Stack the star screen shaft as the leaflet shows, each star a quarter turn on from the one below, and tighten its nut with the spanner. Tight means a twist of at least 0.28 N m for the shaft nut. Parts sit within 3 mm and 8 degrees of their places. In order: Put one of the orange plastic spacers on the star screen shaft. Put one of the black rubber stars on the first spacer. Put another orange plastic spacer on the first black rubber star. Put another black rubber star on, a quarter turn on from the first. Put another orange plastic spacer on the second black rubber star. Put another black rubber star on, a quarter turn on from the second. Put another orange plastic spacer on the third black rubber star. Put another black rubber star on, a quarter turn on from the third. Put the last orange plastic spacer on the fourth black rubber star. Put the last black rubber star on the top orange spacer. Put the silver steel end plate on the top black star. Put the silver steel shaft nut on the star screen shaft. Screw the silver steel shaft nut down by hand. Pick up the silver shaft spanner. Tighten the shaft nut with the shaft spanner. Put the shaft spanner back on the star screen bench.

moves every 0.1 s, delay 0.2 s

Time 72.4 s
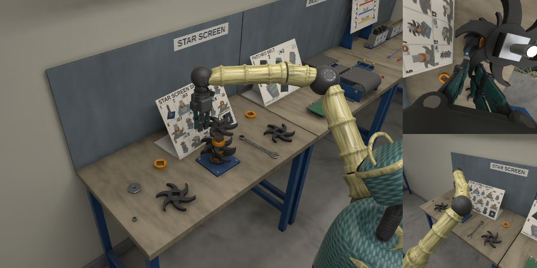C537 R498713549499600500560500420015e619658551

R500517499
R499508499500500500514
R500502499500500500511
R500500499
hold
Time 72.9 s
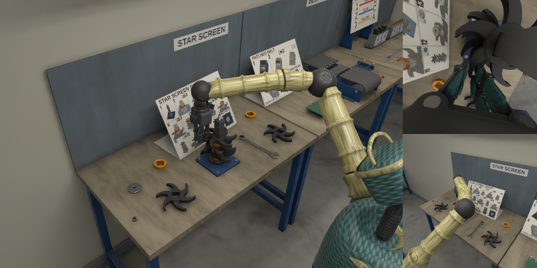C537 R498727548500600500560500420017e619663554

hold
hold
R496489497
R493480497501499499500
R496478514503497496500
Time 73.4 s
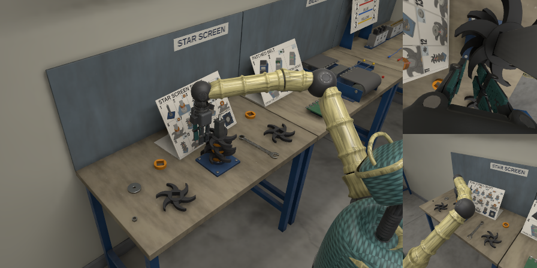C537 R498727548500600500560500420026e618663554

R501483535504495495500
R510492549505494494500
R519499550506493493500
R526502546507492493500
R531504543507492493500
